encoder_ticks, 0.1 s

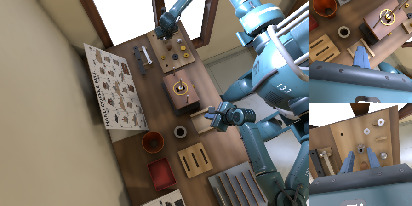R joints 85 90 -101 112 -110 82 -64, 345 -497 71, 0 -26 -97, -100 0 0, 36. L joints 105 34 -103 137 -114 60 -116, 350 9 186, 36 -41 -84, -74 -67 1, 0. Torso joints 381. Base. Camera 576 215 1241, -3 -31 -95, -93 37 -9
3016,3067,898,3323,795,2978,1319,36,3243,2436,876,3603,746,2730,726,0,381,0,0,2048

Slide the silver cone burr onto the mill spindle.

3007,3067,892,3320,790,2961,1322,37,3243,2436,876,3603,746,2730,726,1,381,0,0,2048
